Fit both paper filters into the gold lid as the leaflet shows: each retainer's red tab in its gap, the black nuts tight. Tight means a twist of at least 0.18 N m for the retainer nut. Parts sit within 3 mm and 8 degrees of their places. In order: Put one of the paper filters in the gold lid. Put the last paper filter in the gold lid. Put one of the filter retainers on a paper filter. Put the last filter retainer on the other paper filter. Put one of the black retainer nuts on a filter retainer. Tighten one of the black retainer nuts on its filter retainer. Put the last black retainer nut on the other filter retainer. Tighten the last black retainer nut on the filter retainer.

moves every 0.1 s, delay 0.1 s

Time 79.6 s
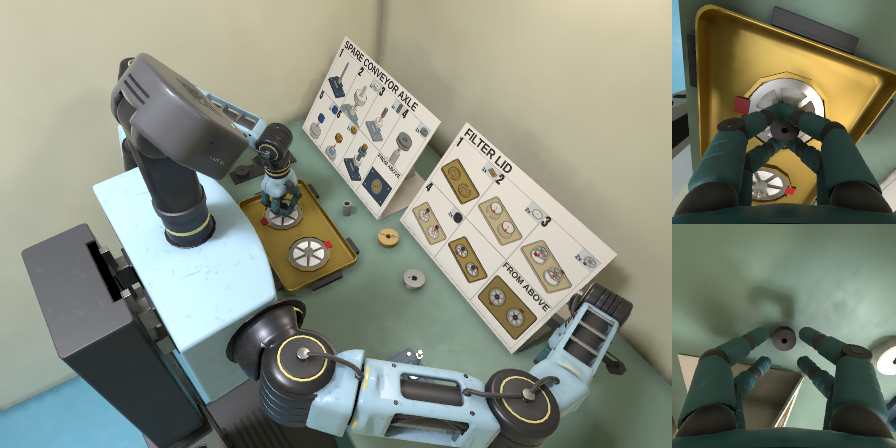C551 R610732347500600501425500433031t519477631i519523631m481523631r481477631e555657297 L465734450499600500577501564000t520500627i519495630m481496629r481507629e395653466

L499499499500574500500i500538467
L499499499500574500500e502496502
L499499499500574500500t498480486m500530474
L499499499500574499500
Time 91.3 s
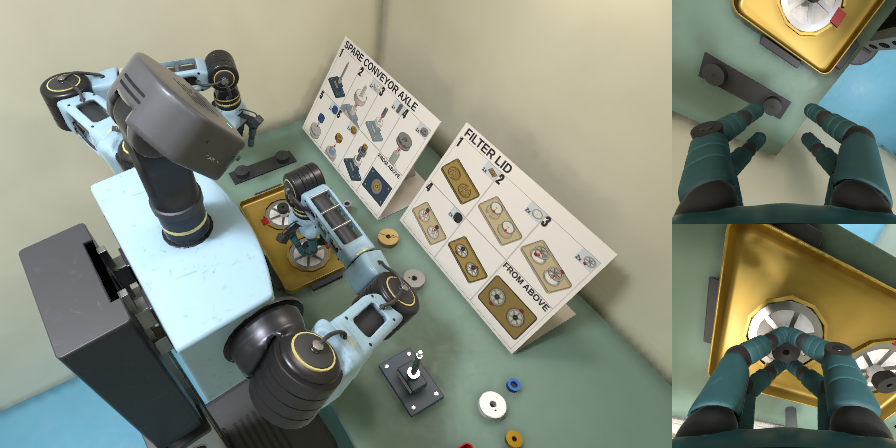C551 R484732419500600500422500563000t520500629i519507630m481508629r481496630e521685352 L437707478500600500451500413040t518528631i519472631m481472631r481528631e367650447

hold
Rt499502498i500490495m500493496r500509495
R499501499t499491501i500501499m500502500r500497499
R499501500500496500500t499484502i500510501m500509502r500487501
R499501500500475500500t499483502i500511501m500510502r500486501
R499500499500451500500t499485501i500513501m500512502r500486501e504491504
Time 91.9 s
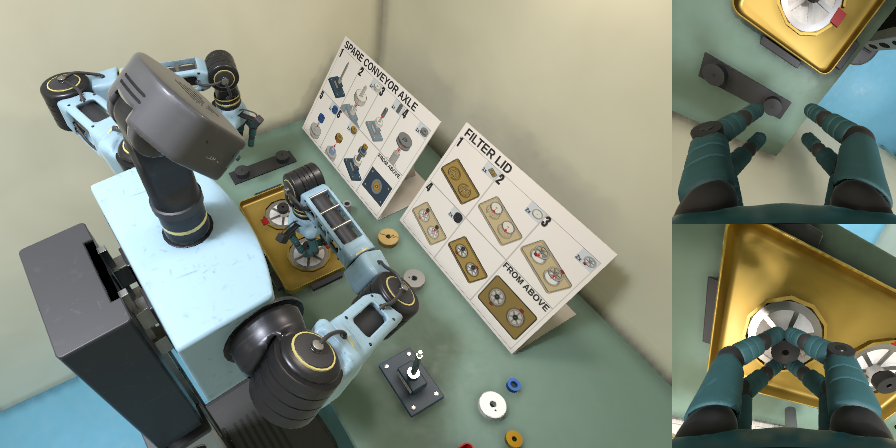C551 R483732419500600500421500561003t519490630i519509630m481509629r481491630e521685352 L437707478500600500451500413040t518528631i519472631m481472631r481528631e367650447

R499500499500432500500t499493500i500512501m500512502
R498500499500424500500t500499500i500509501m500512502r500498500
R498499499500422500500t500502500i500503501m500509502
R499498498500422500500i500498500m500500501
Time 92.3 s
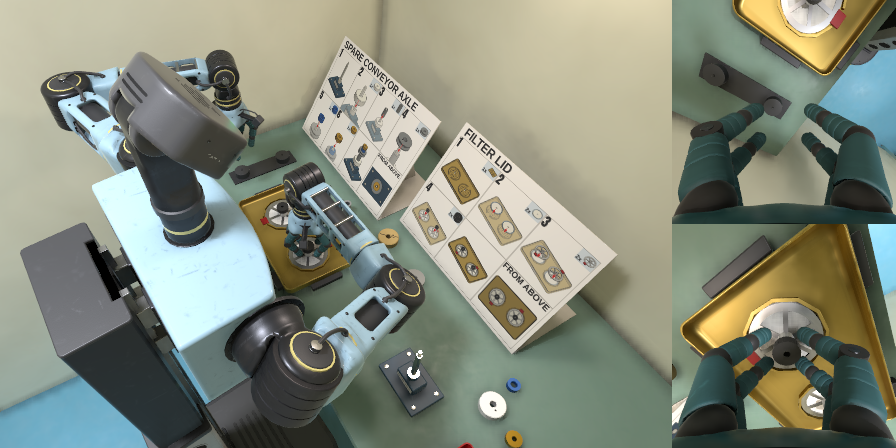C551 R483733419500600500400500492025t518480631i519522631m481521631r481481631e523682353 L437707478500600500451500413040t518528631i519472631m481472631r481528631e367650447

R500498498500422500500i500496500m500496500
R500499499500423501500
R500499499500423501500
R500499499500423500500
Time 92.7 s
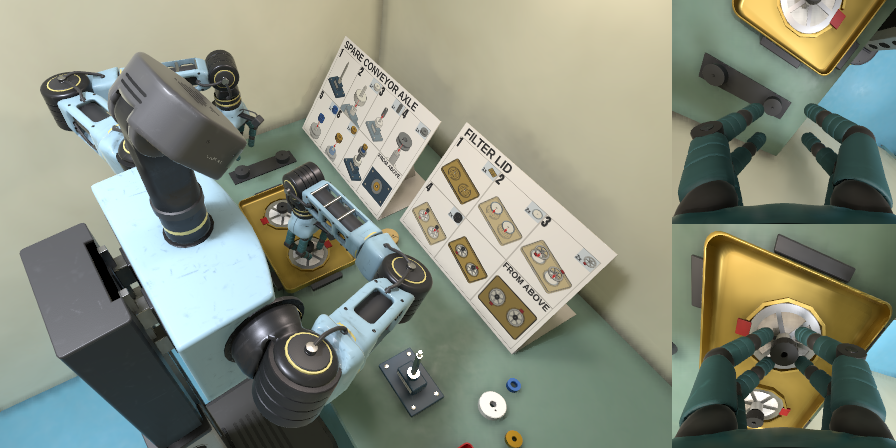C551 R483732419500600500444500417021t519482631i519519631m481519632r481482631e526675355 L437707478500600500451500413040t518528631i519472631m481472631r481528631e367650447

R500499498500423500500e502489504
R499499498500422500500
R500500498500422500500
R500500499500422500500
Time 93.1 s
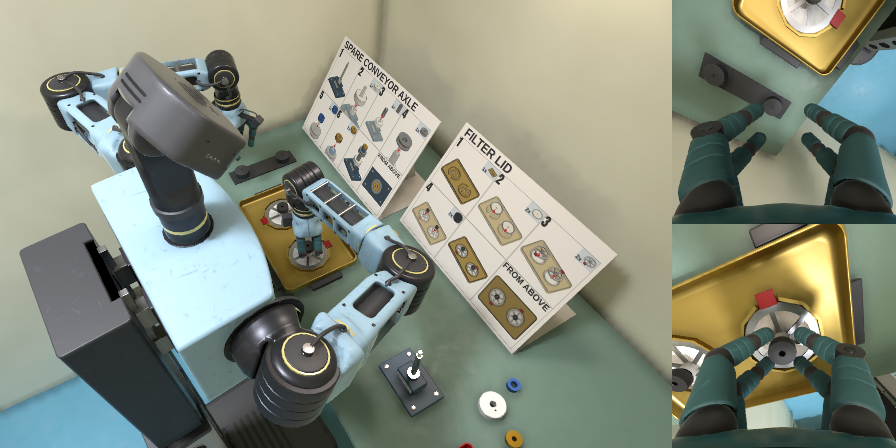C551 R483732419500600499529499404020t519482631i519518631m481519631r481482631e527671356 L437707478500600500451500413040t518528631i519472631m481472631r481528631e367650447

R500499499500423500500
R500499499500423500500
R500499499500423501500
R500499498500423501500
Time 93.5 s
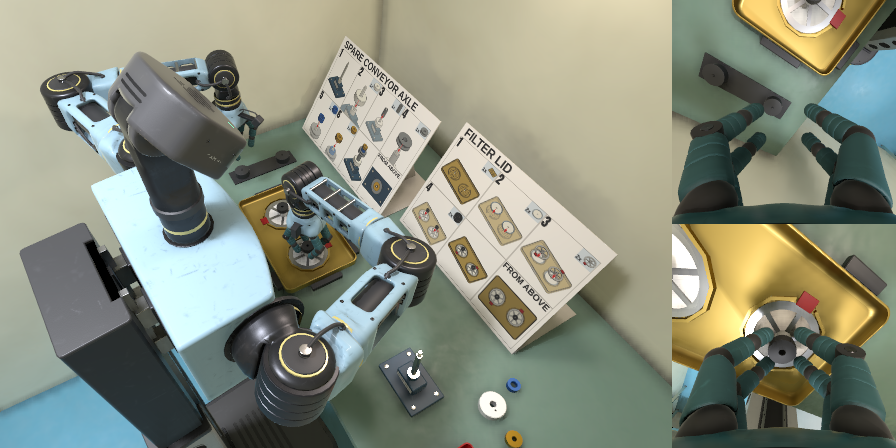C551 R483732419501600499593499463020t519482631i519518631m481519631r481482631e528667358 L437707478500600500451500413040t518528631i519472631m481472631r481528631e367650447

R500499499500423501500
R500499498500423500500
R500500499500423500500
R500500499500423500500e499496502
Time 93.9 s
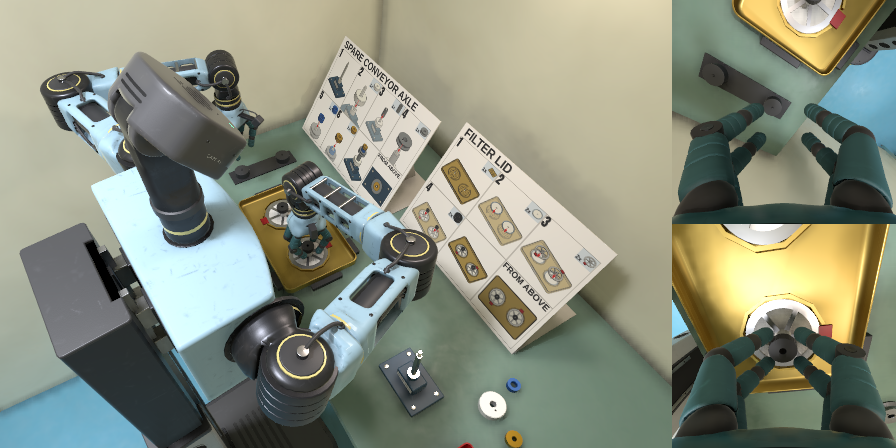C551 R483732419500600500587500548020t519482631i519518631m481519631r481482631e528663359 L437707478500600500451500413040t518528631i519472631m481472631r481528631e367650447

R500500499500422500500
R500499499500422501500
R500499498500422500500
R500499498500427500500
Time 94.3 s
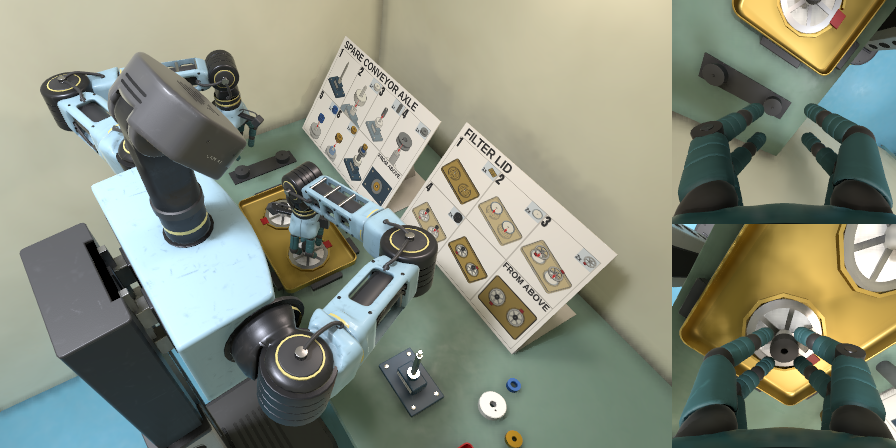C551 R483732419500600500517500599020t519482631i519518631m481519631r481482631e528661359 L437707478500600500451500413040t518528631i519472631m481472631r481528631e367650447

R499499498500448500500
R499499499500472500500
R500500499500490500500
R500500499
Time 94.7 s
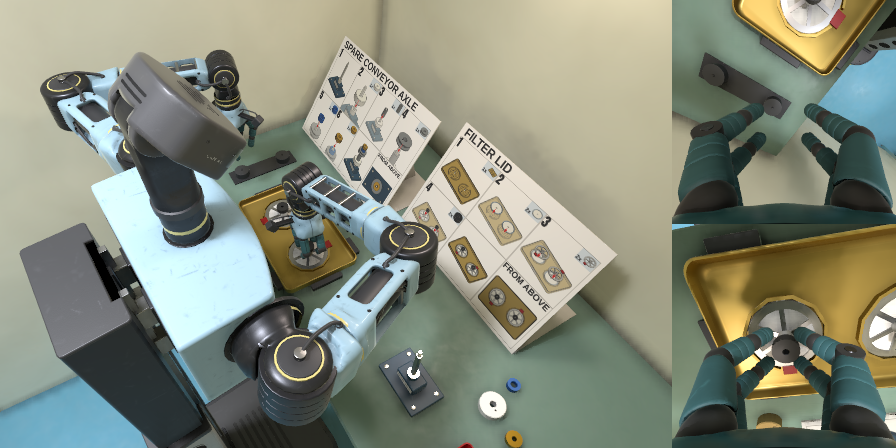C551 R483732419500600500461500592020t519482631i519518631m481519631r481482631e529659359 L437707478500600500451500413040t518528631i519472631m481472631r481528631e367650447

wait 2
R498499499t500504500i500495500m500494500r500505500
R497499499
Rt500504500i500495500m500494500r500505500
R499500499t500504500i500495500m500494500r500505500
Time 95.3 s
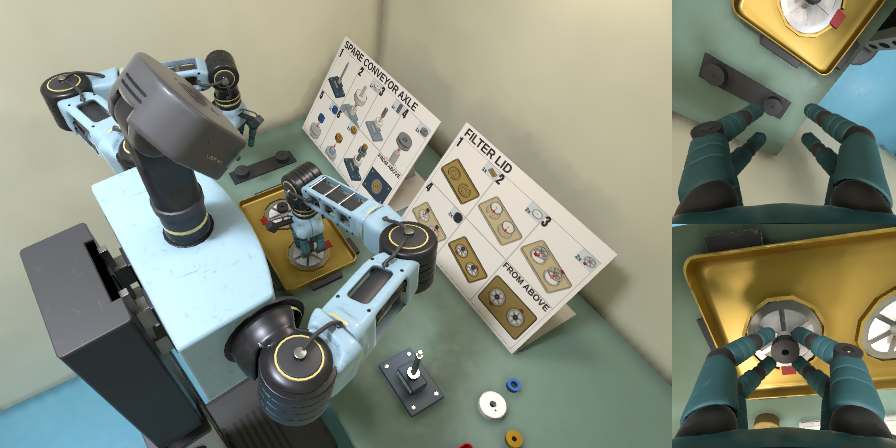C551 R483732419500600500460500592014t519484631i519515631m481515631r481484631e528659360 L437707478500600500451500413040t518528631i519472631m481472631r481528631e367650447

Rt500504500i500495500m500494500r500505500
Rt500504500i500495500m500494499r500505500
Rt500504500i500495500m500493499r500500499
R499500498500504500500t500505500i500500499m500496499r500499500
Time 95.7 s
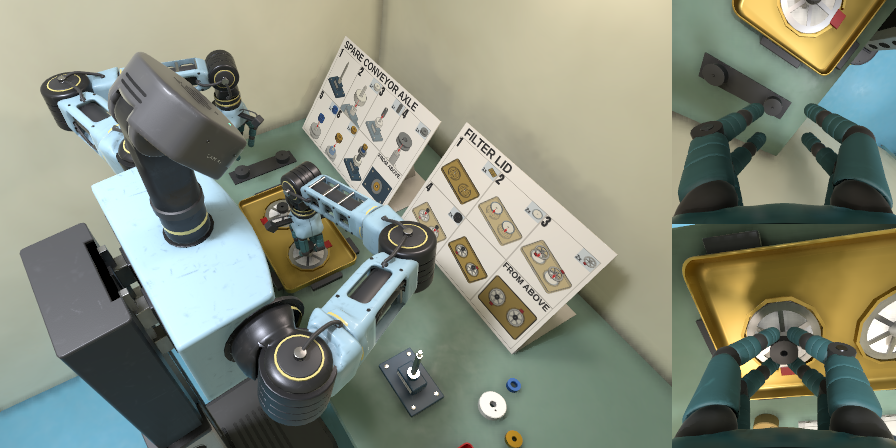C551 R483732419500600500460500592005t519489631i519511631m481511632r481488632e528659360 L437707478500600500451500413040t518528631i519472631m481472631r481528631e367650447

R499500498500525500500t500501499i500496498m500496498r500504498
R500500498500549500500t500504498i500490496m500490495r500512496
R500500498500567501500t500507496i500484493m500483492r500518493
R500500498500575501500t500509496i500484493m500481491r500517493
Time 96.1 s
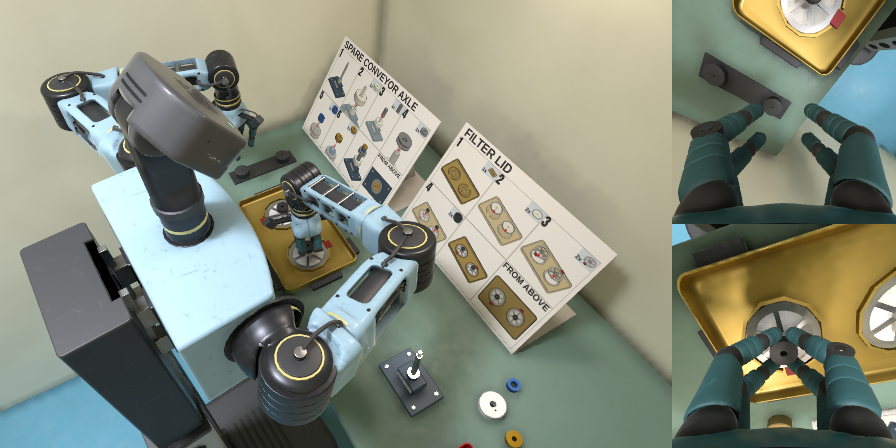C551 R483732419500600500482500598002t519491631i519509631m481510632r481489631e528660360 L437707478500600500451500413040t518528631i519472631m481472631r481528631e367650447

R499499498500577500500t500509496i500486493r500514493e499510498
R499499498500578500500i500486493r500515493
R499499498500578500500
R499499498501578500500
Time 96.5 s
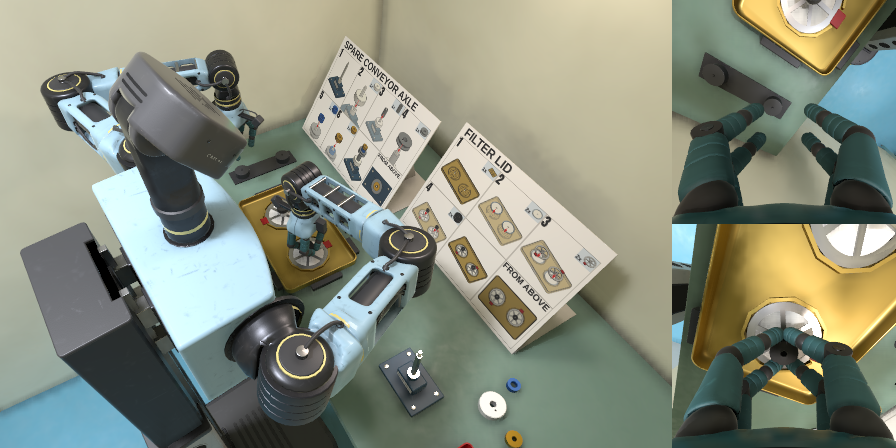C551 R483733419500600500563500578000t519493630i519507630m481509631r481492630e528663359 L437707478500600500451500413040t518528631i519472631m481472631r481528631e367650447

R499499498500578500500
R499499498500578500500
R499499498500578500500
R499499498500578500500
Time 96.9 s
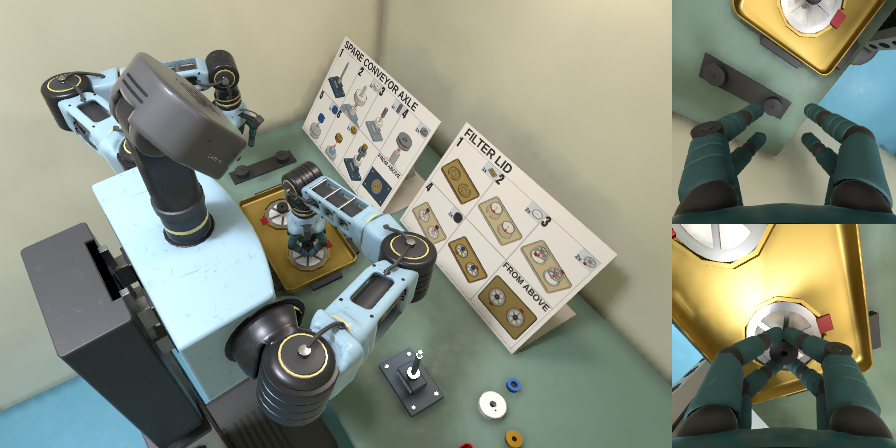C551 R483733419500600500600500500000t519493630i519507630m481509631r481492630e528665358 L437707478500600500451500413040t518528631i519472631m481472631r481528631e367650447

R499499498500578500500e497513497
R498499498501578500500
R498499498500578499500
R498499498500578499500
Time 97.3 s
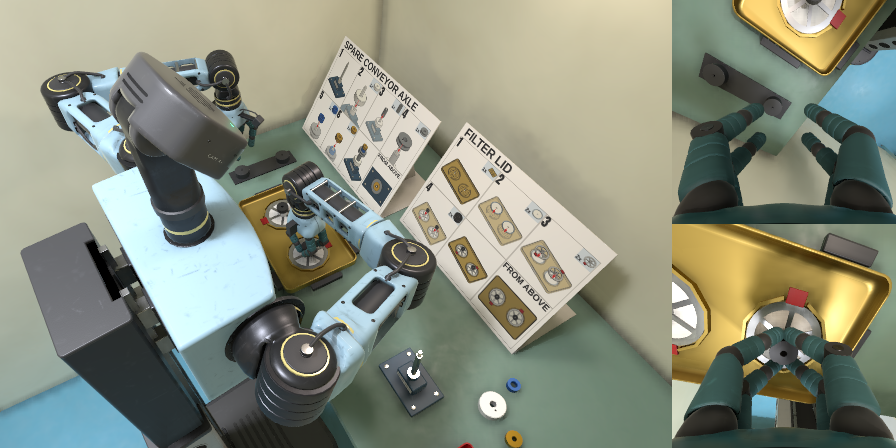C551 R483733419500600500562500422000t519493630i519506630m481508631r481492630e527669357 L437707478500600500451500413040t518528631i519472631m481472631r481528631e367650447

R499500498500578500500
R499499499500578500500
R499499499500578500500e494516496
R499499499500578500500
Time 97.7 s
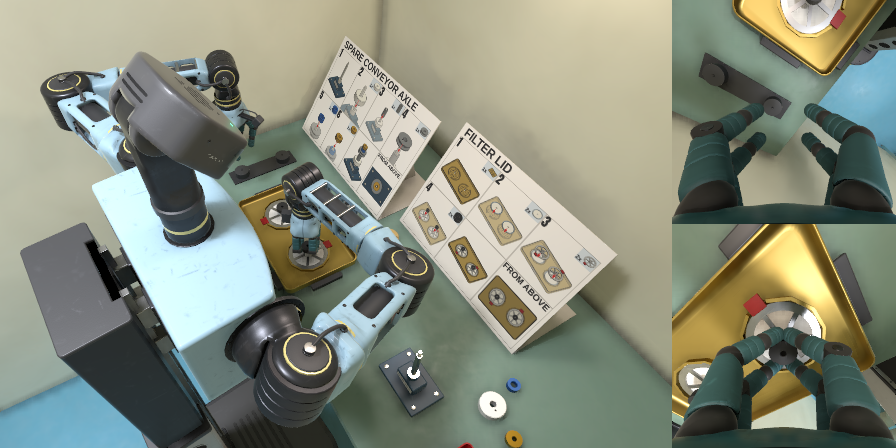C551 R483733419500600500478500402000t519493630i519506630m481508631r481492631e526673356 L437707478500600500451500413040t518528631i519472631m481472631r481528631e367650447

R499500499500578500500
R499500499500578499500
R500499499500578499500
R500499499500577499500
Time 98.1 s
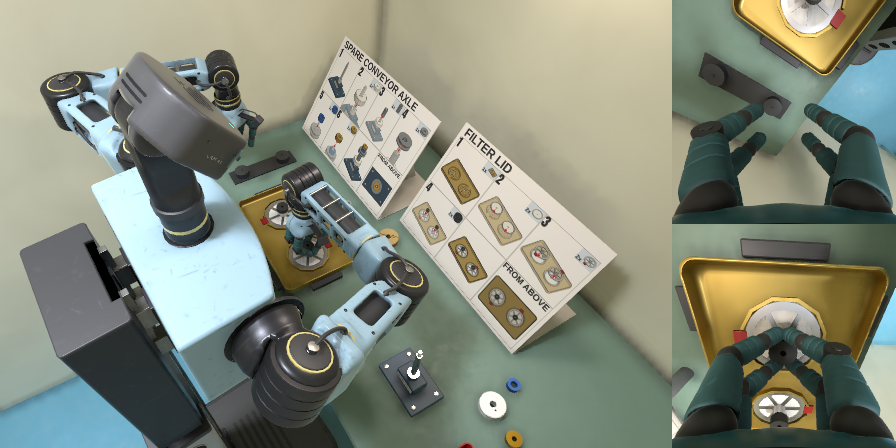C551 R482733419500600500410500456000t519493630i519506630m481508631r481492631e524678355 L437707478500600500451500413040t518528631i519472631m481472631r481528631e367650447

R500499499500577500500e489519495
R500500498500573500500
R500500498500553500500
R500500498500529500500
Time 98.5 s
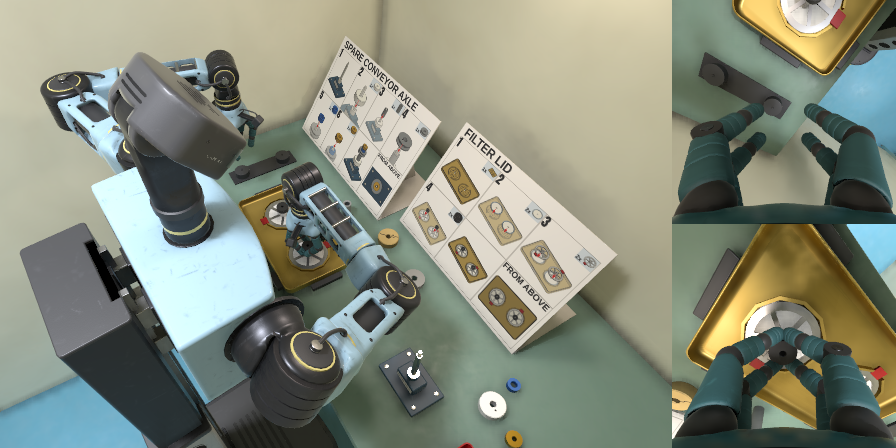C551 R482733419500600500409500541000t519493630i519506630m481508631r481492631e521684353 L437707478500600500451500413040t518528631i519472631m481472631r481528631e367650447

hold
hold
hold
hold
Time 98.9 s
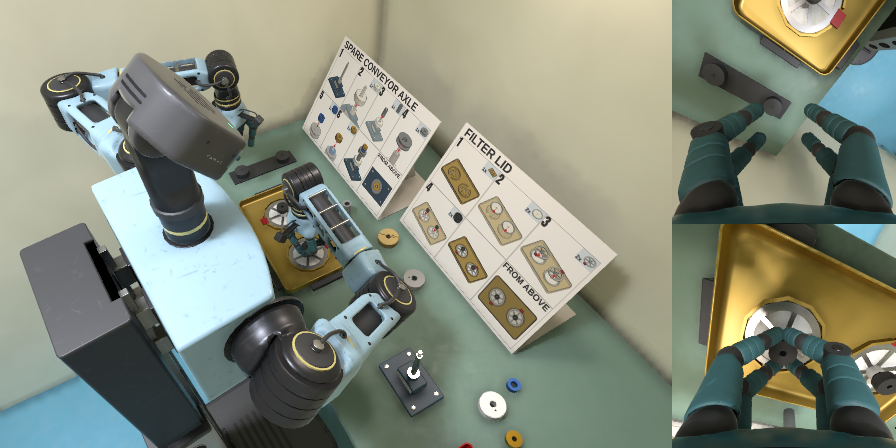C551 R483733419500600500422500563000t519493630i519506630m481508631r481492631e520686353 L437707478500600500451500413040t518528631i519472631m481472631r481528631e367650447

Rt499505497i500489494m500486493r500513494
Rt499499499i500498497m500495496r500504497
Rt499492501i500509500m500506499r500494500
R500499498500496500500t499489502i500512501m500510500r500491501
R500499498501476500500t499489502i500513502m500510500r500490501
R499499498501452500500t500493501r500491501
R499499499501433500500t500498500i500503500m500503500r500496500
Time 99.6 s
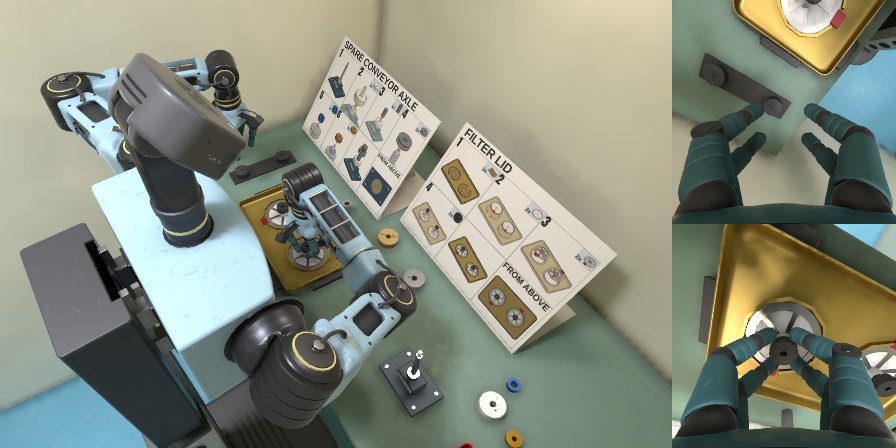C551 R483733419500600500418500558016t518483631i519515630m481516631r481485631e520685353 L437707478500600500451500413040t518528631i519472631m481472631r481528631e367650447

R500499499500425500500r500499500
R500499499500423500500t500501500i500499500m500499500r500501500
R500499499500423500500
R500498499500423500500
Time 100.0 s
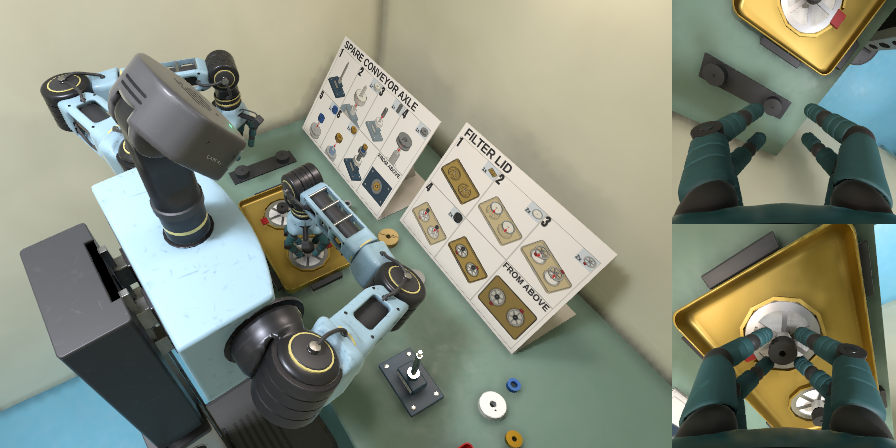C551 R482733419500600500402500481021t518481631i519518631m481519631r481481631e524680354 L437707478500600500451500413040t518528631i519472631m481472631r481528631e367650447

R500498498500423500500
R500499498500423500500
R500499499500423500500
R500499499500423500500e501489504
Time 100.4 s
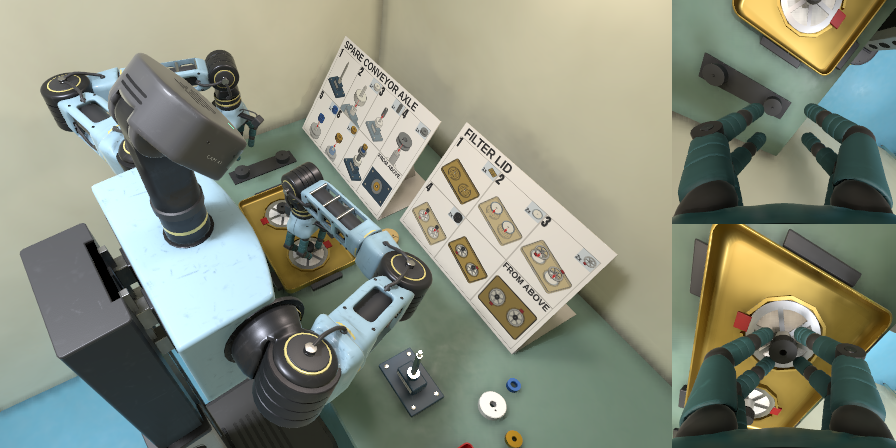C551 R482733419500600500453500412020t518482631i519518631m481518631r481482631e526674356 L437707478500600500451500413040t518528631i519472631m481472631r481528631e367650447

R500499499500422500500
R500500498500422500500
R500500498500422500500
R500499499500423500500
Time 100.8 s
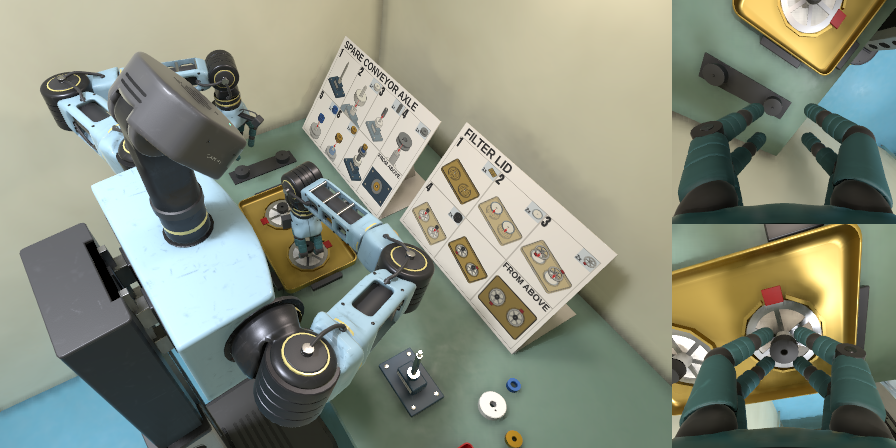C551 R482733419500600499539500408020t518482631i519518631m481518631r481482631e527670357 L437707478500600500451500413040t518528631i519472631m481472631r481528631e367650447

R500499499500423501500
R500499499500423501500
R500499499500423501500
R500499498500423500500
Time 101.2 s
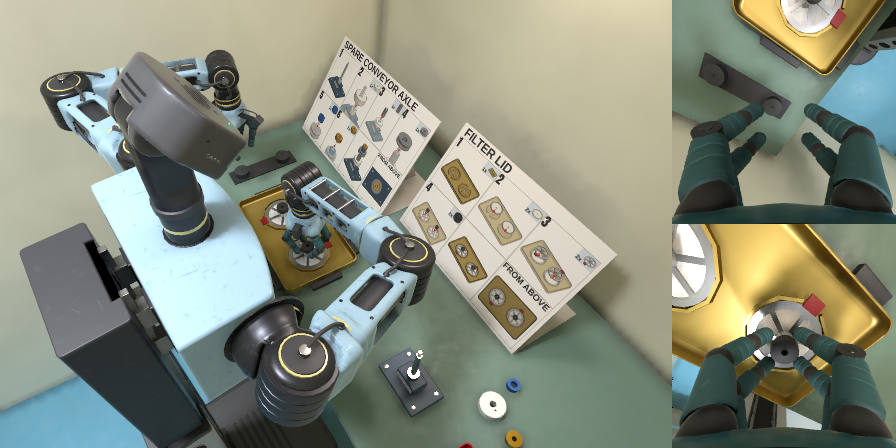C551 R483733419500600499596500473020t518482631i519518631m481518631r481482631e527666358 L437707478500600500451500413040t518528631i519472631m481472631r481528631e367650447

R500499498501423500500
R499499499500423500500
R500499499500422500500e499496502
R499500499500422500500
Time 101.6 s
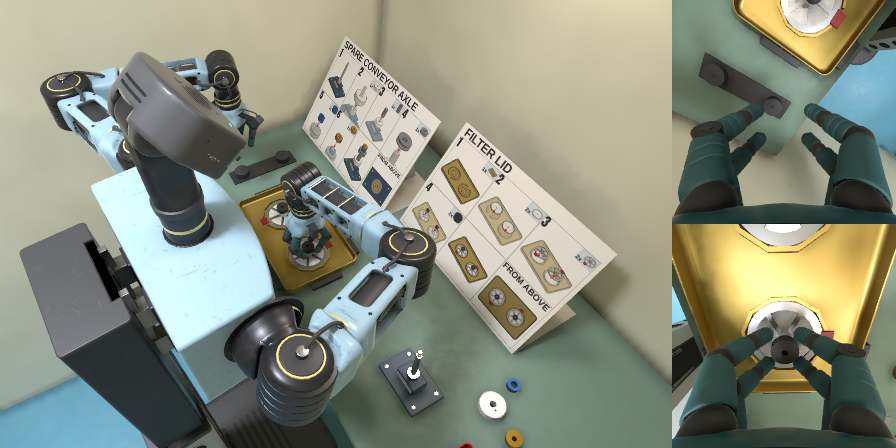C551 R483732419501600500582500557020t518482631i519518631m481518631r481482631e528662359 L437707478500600500451500413040t518528631i519472631m481472631r481528631e367650447

R500500499500422501500
R500499498500423500500
R500499498500427500500
R500499498500448500500
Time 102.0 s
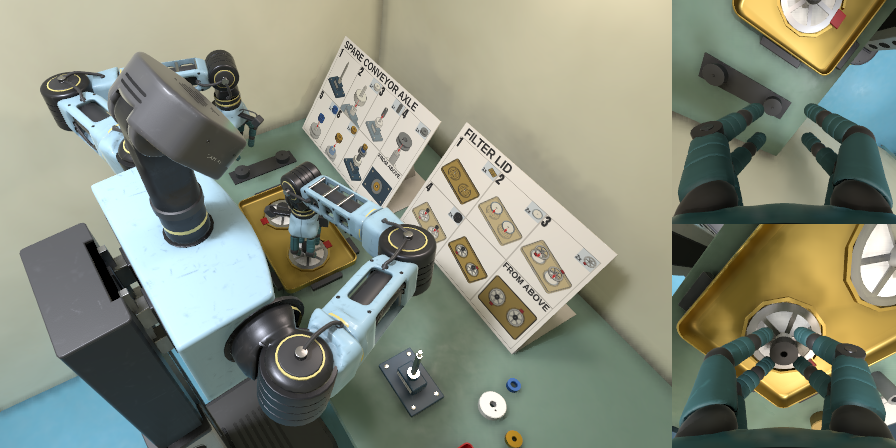C551 R482733419500600500506500600020t518482631i519518631m481518631r481482631e528661360 L437707478500600500451500413040t518528631i519472631m481472631r481528631e367650447

R500500499500471500500
hold
hold
hold
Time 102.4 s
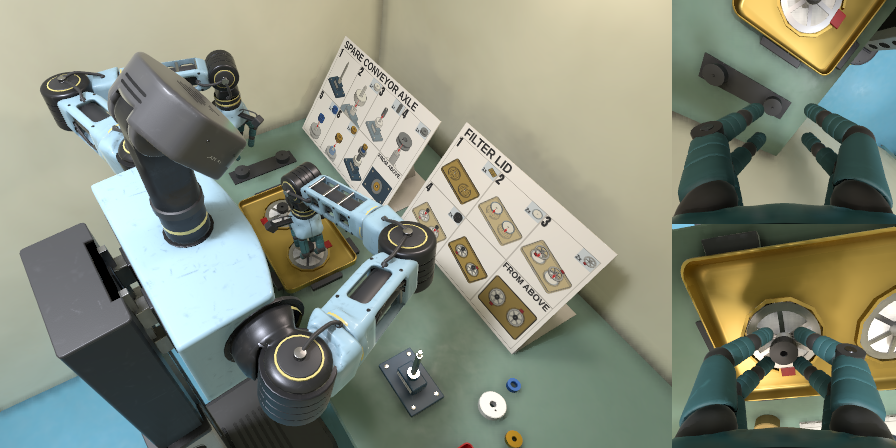C551 R483733419500600500461500592020t518482631i519518631m481518631r481482631e528659360 L437707478500600500451500413040t518528631i519472631m481472631r481528631e367650447

hold
R499499498t500505500i500495500m500496500r500505500
hold
Rt500505500r500505500
Rt500505500i500495500m500496500r500505500
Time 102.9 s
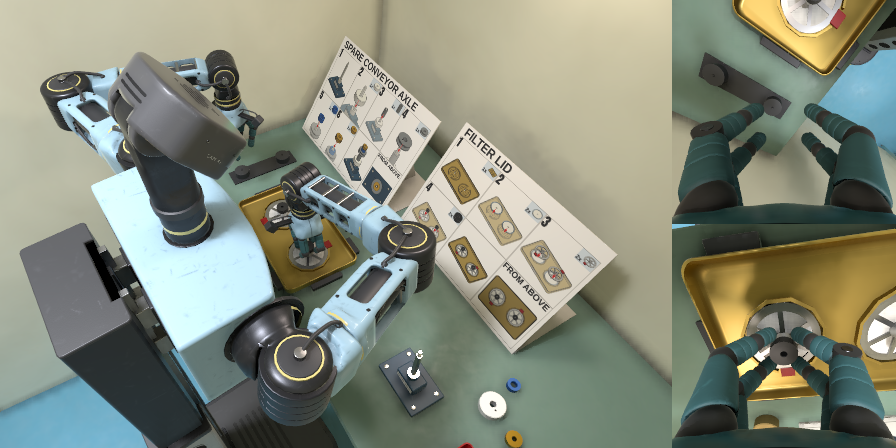C551 R482733419500600500461500592012t518486631i519514631m481515631r481485631e528659360 L437707478500600500451500413040t518528631i519472631m481472631r481528631e367650447

Rt500505500i500495500m500496500r500505500
Rt500505500r500501500
Rt500505500i500495500m500501500
R500500499499505500500i500495500
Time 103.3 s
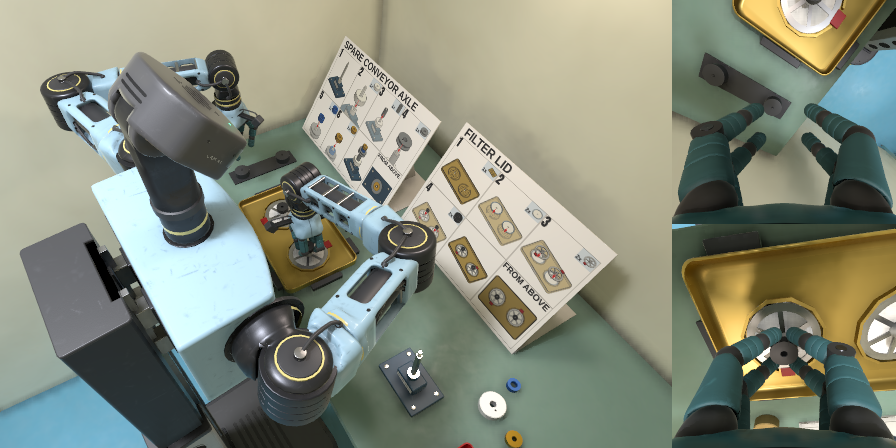C551 R482733419500600500461500592003t518491631i519510631m481513631r481487632e528659360 L437707478500600500451500413040t518528631i519472631m481472631r481528631e367650447

R500500499500525500500t500502500i500499500m500498500r500503499
R500500499500549500500t500505497i500494497m500491497r500510496
R500500499500567500500t500508495i500490494m500487495r500513494
R500500499500575500500t500508495i500488494m500487494r500514494
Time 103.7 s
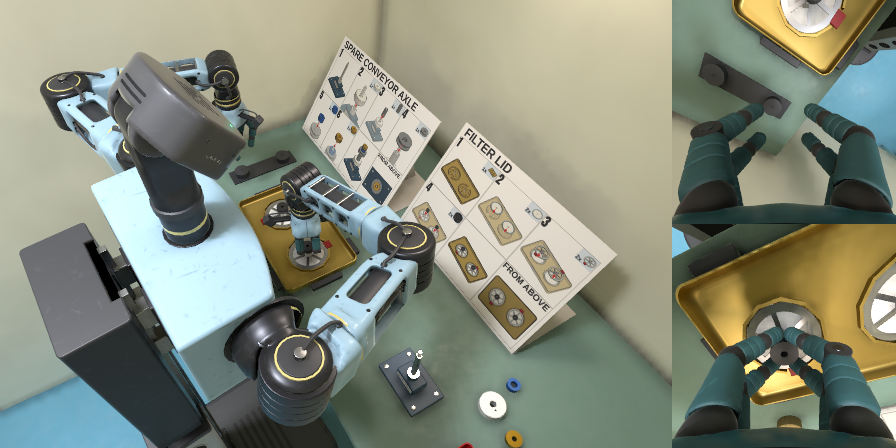C551 R482733419500600500492500600000t519493631i519507631m481512631r481489631e528660360 L437707478500600500451500413040t518528631i519472631m481472631r481528631e367650447

R500499498500577500500t500508496i500488494m500486494r500514494
R500499498501578500500t500508496i500487493m500485493r500515493e500509498
R500499498501577500500
R500499498501577500500
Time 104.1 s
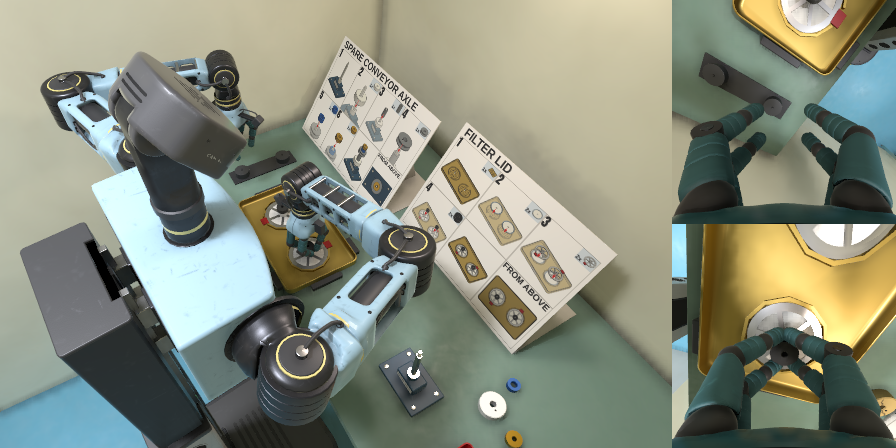C551 R483733419500600500572500569000t519494630i519506630m481511630r481491630e528662359 L437707478500600500451500413040t518528631i519472631m481472631r481528631e367650447

R499499498500577500500
R499499498500578500500
R499499498500578500500e498512497
R499499498500578500500
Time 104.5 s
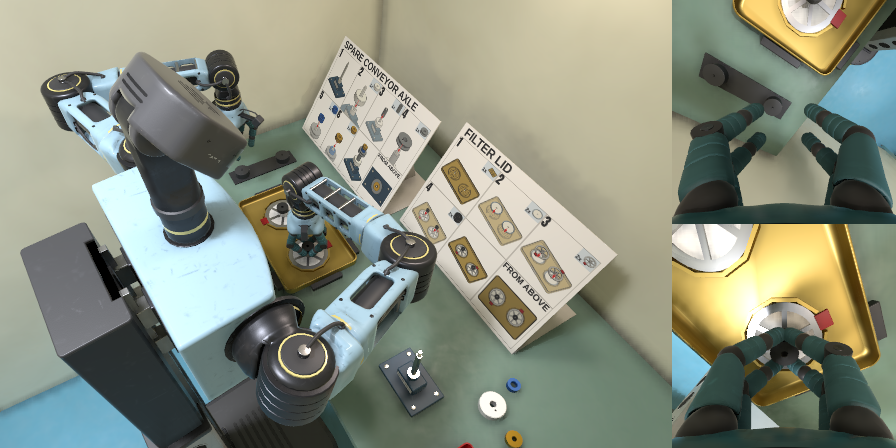C551 R483733419500600500599500487000t519494630i519506630m481511630r481492630e528665359 L437707478500600500451500413040t518528631i519472631m481472631r481528631e367650447

R499499498500577500500
R499499498500577500500
R498499498500577499500
R498499498500578499500
